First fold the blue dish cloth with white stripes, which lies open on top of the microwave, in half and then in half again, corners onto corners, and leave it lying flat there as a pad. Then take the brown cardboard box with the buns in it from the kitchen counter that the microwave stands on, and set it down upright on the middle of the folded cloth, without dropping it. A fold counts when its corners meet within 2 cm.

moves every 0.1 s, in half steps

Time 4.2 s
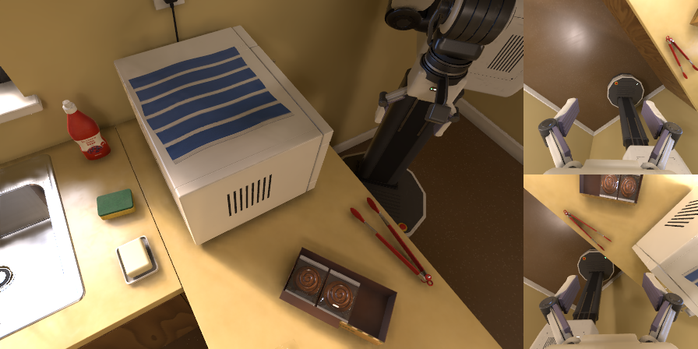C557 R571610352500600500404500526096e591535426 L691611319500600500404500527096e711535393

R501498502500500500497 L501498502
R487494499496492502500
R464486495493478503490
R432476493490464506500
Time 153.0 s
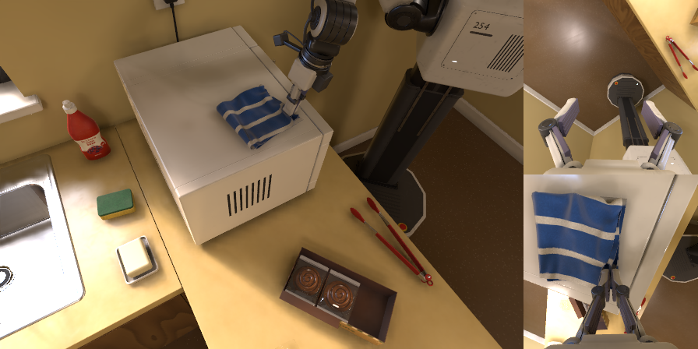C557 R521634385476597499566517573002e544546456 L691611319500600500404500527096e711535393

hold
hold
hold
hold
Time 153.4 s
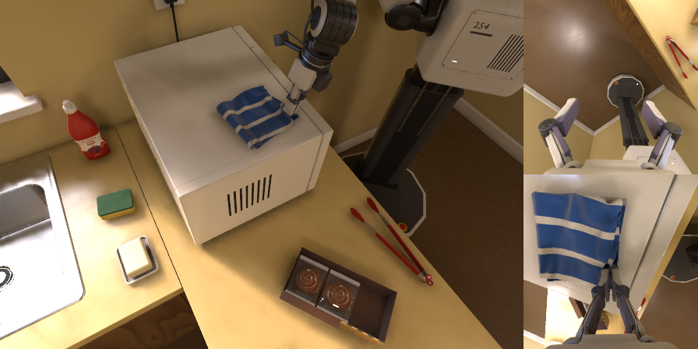C557 R521634385476597499566517573002e544546456 L691611319500600500404500527096e711535393

hold
hold
hold
hold
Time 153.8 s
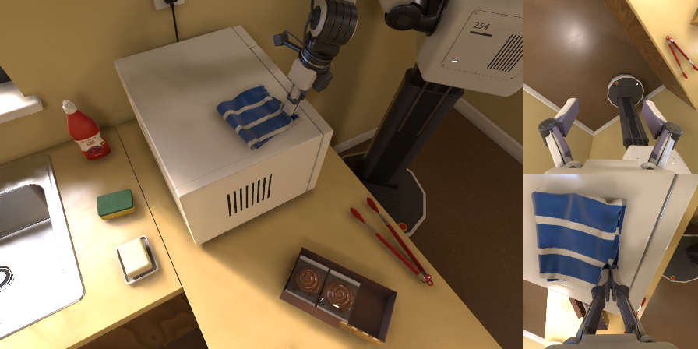C557 R521634385476597499566517573002e544546456 L691611319500600500404500527096e711535393

hold
hold
hold
hold
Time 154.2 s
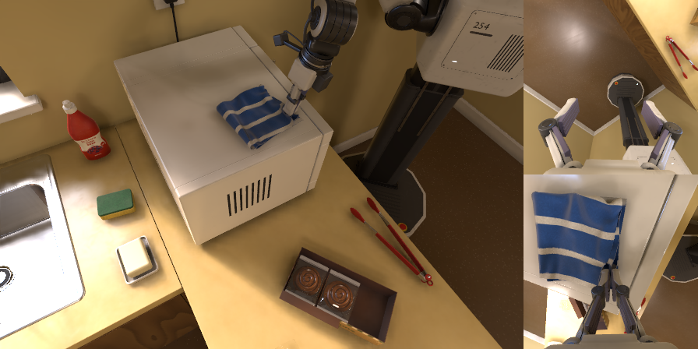C557 R521634385476597499566517573002e544546456 L691611319500600500404500527096e711535393

hold
hold
hold
hold
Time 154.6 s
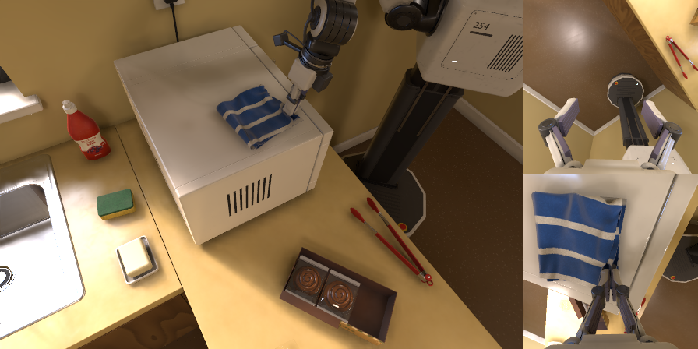C557 R521634385476597499566517573002e544546456 L691611319500600500404500527096e711535393

hold
hold
hold
hold
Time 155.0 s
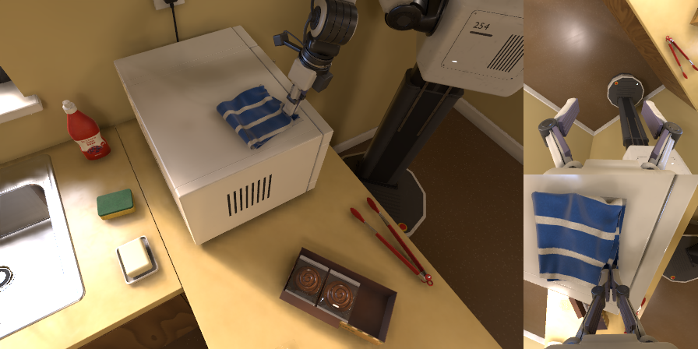C557 R521634385476597499566517573002e544546456 L691611319500600500404500527096e711535393

hold
hold
hold
hold
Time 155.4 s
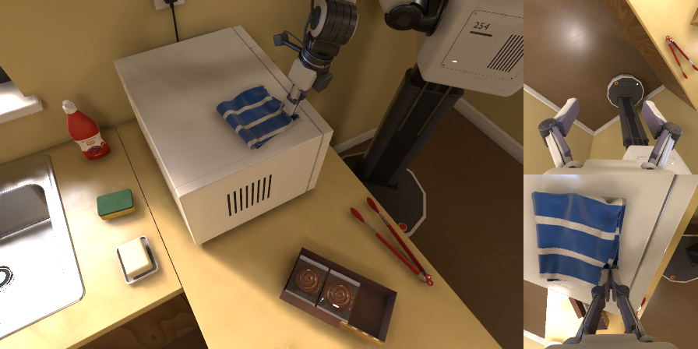C557 R521634385476597499566517573002e544546456 L691611319500600500404500527096e711535393

hold
hold
hold
hold
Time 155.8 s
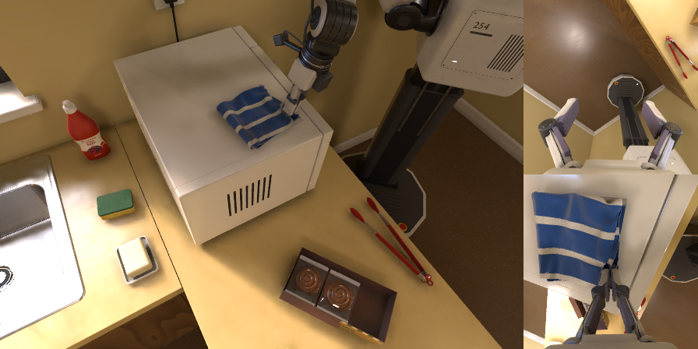C557 R521634385476597499566517573002e544546456 L691611319500600500404500527096e711535393

hold
hold
hold
hold
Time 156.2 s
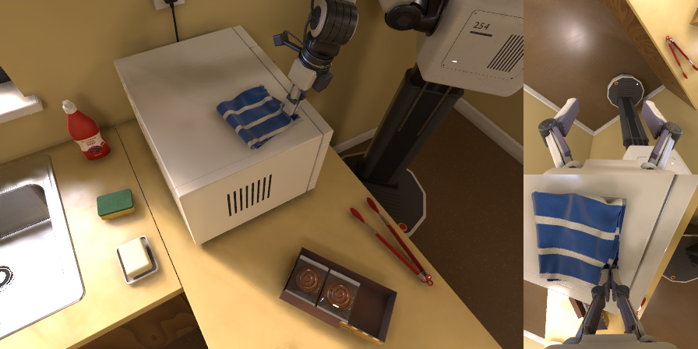C557 R521634385476597499566517573002e544546456 L691611319500600500404500527096e711535393

hold
hold
hold
hold
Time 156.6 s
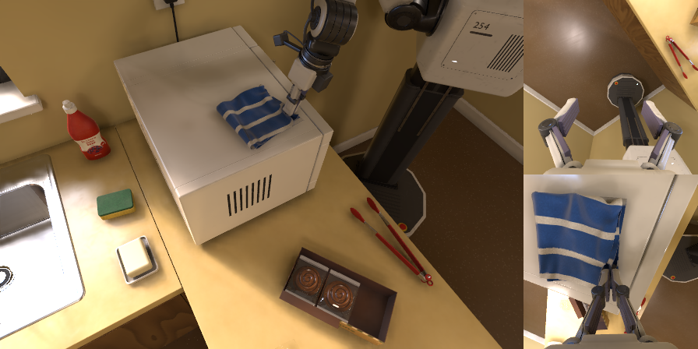C557 R521634385476597499566517573002e544546456 L691611319500600500404500527096e711535393

hold
hold
hold
hold
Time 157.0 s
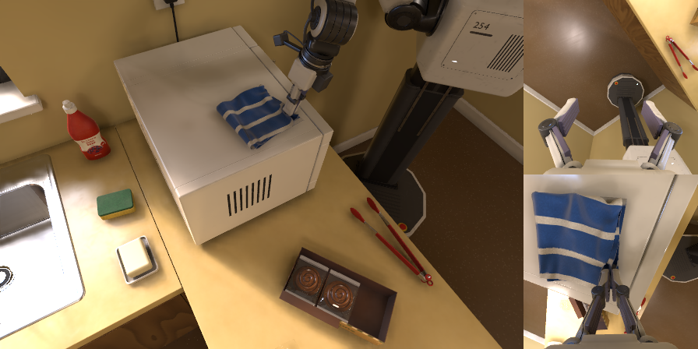C557 R521634385476597499566517573002e544546456 L691611319500600500404500527096e711535393

hold
hold
hold
hold
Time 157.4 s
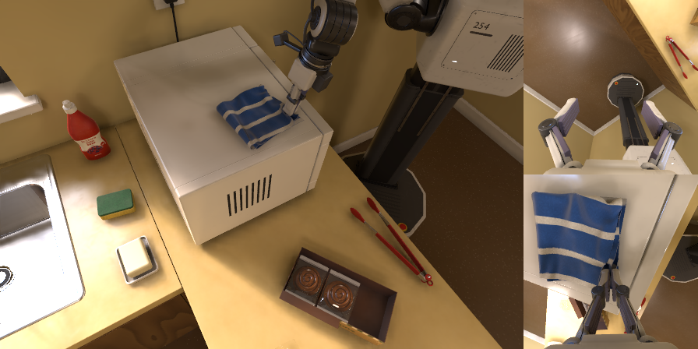C557 R521634385476597499566517573002e544546456 L691611319500600500404500527096e711535393

hold
hold
hold
hold
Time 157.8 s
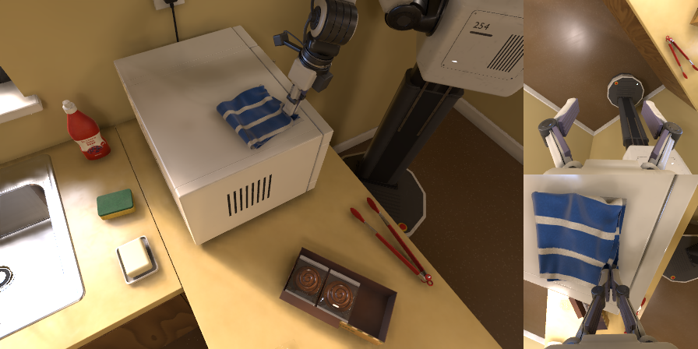C557 R521634385476597499566517573002e544546456 L691611319500600500404500527096e711535393

hold
hold
hold
hold
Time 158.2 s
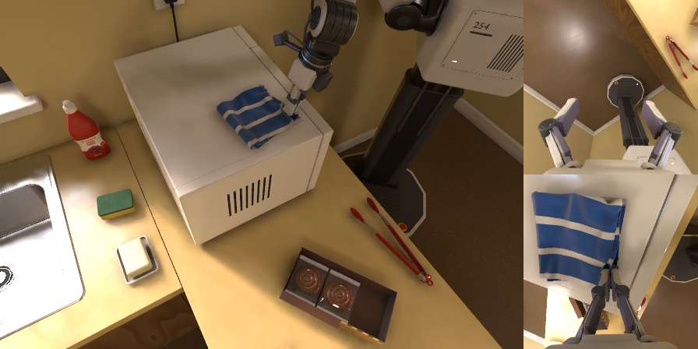C557 R521634385476597499566517573002e544546456 L691611319500600500404500527096e711535393

hold
hold
hold
R503500503
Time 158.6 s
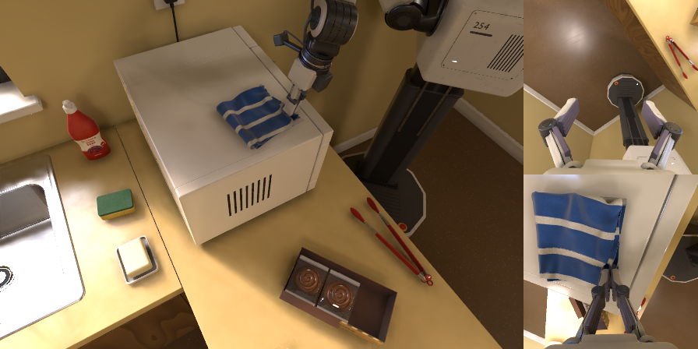C557 R521634385476597499566517573002e544546456 L691611319500600500404500527096e711535393

R504504505500500500516
R507504506
R507500508500500500517
R507498508
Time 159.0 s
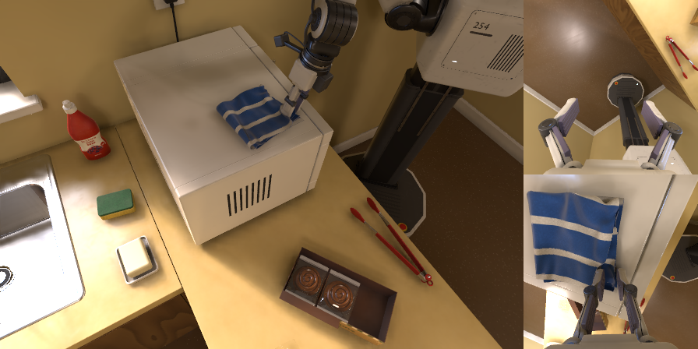C557 R521635386476597499566517573020e543546457 L691611319500600500404500527096e711535393

hold
hold
hold
R505494502501500502494
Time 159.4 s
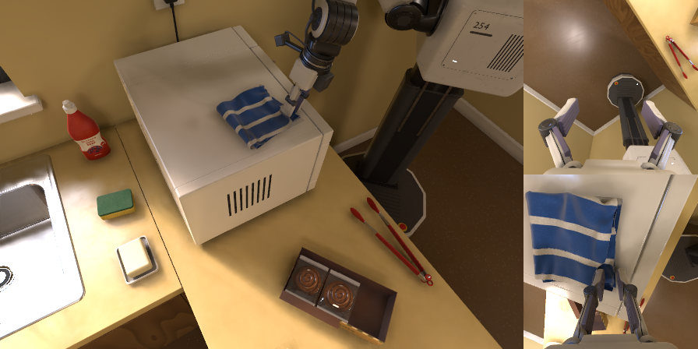C557 R522635387476597499566517573020e543546457 L691611319500600500404500527096e711535393

R505492502501500502488
R508494503
hold
R504498505
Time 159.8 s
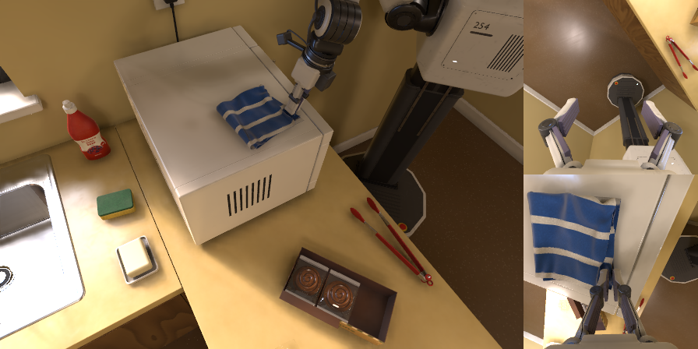C557 R522635387475597500566517573006e544545457 L691611319500600500404500527096e711535393

hold
R503498503500500500495
hold
hold
